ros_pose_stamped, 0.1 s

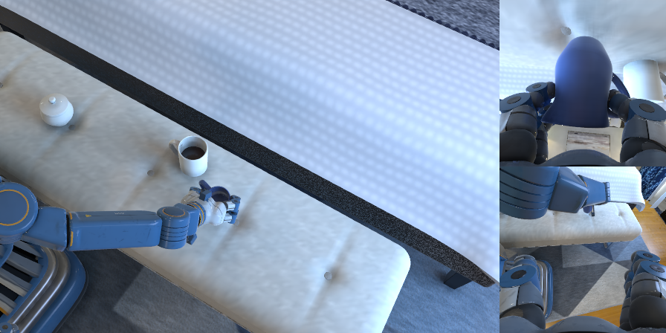R 410 -34 793, 23 76 -61, 97 -20 12, 115, tips 0 -72 116, 15 70 117, -15 70 117. L 573 452 551, 5 75 -66, -99 -4 -13, 53, tips 0 38 115, 16 -40 117, -15 -35 117. Camera 848 -15 1667, -20 46 -87, 86 51 7
right_pose: {position: {x: 0.4096, y: -0.0339, z: 0.7932}, orientation: {x: -0.676, y: -0.589, z: -0.375, w: 0.237}}
right_gripper: {position: 0.1146}
right_thumb: {thumb_x: 0.0000, thumb_y: -0.0716, thumb_z: 0.1158}
right_index: {index_x: 0.0153, index_y: 0.0704, index_z: 0.1174}
right_middle: {middle_x: -0.0153, middle_y: 0.0704, middle_z: 0.1174}
left_pose: {position: {x: 0.5733, y: 0.4521, z: 0.5514}, orientation: {x: -0.675, y: 0.609, z: 0.255, w: 0.328}}
left_gripper: {position: 0.0530}
left_thumb: {thumb_x: 0.0000, thumb_y: 0.0381, thumb_z: 0.1153}
left_index: {index_x: 0.0160, index_y: -0.0397, index_z: 0.1173}
left_middle: {middle_x: -0.0153, middle_y: -0.0352, middle_z: 0.1169}

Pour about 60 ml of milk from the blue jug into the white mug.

right_pose: {position: {x: 0.4093, y: -0.0339, z: 0.7934}, orientation: {x: -0.676, y: -0.589, z: -0.375, w: 0.237}}
left_pose: {position: {x: 0.5602, y: 0.4412, z: 0.5438}, orientation: {x: -0.713, y: 0.565, z: 0.278, w: 0.310}}
left_gripper: {position: 0.0384}
left_thumb: {thumb_x: 0.0000, thumb_y: 0.0199, thumb_z: 0.1094}
left_index: {index_x: 0.0143, index_y: -0.0207, index_z: 0.1123}
left_middle: {middle_x: -0.0153, middle_y: -0.0234, middle_z: 0.1136}
